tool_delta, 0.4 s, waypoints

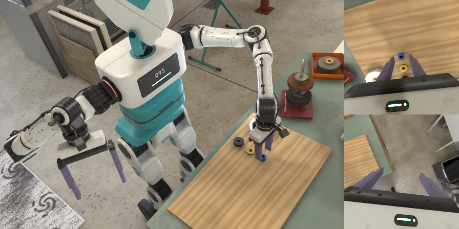R -345 827 520, 11 94 -32, -95 0 -32, 128. L 191 1102 784, 0 100 1, -73 1 -69, 51. Camera 1166, -11 72 68, 99 15 0

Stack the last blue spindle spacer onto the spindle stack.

R500500500 L499500536499501500498
